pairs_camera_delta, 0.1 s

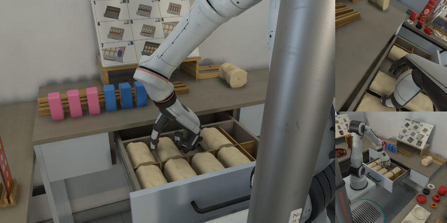R 9 111 917, -27 83 49, 92 6 40, 88, tips 21 12 177, 34 121 178, 9 121 178, -14 57 94, -30 56 85. Base. Camera 583, -1 -90 -44

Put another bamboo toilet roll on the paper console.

position x=+1 y=+5 z=+4 rotation rx=-2.2 ry=+0.2 rz=-1.4 grip=+1 thumb thumb_x=+0 thumb_y=+0 thumb_z=+0 index index_x=+0 index_y=+0 index_z=+0 middle middle_x=+0 middle_y=+0 middle_z=+0 ring ring_x=+0 ring_y=+0 ring_z=+0 little little_x=+0 little_y=+0 little_z=+0 | base forward=+0 left=+0 turn_left=+0.0
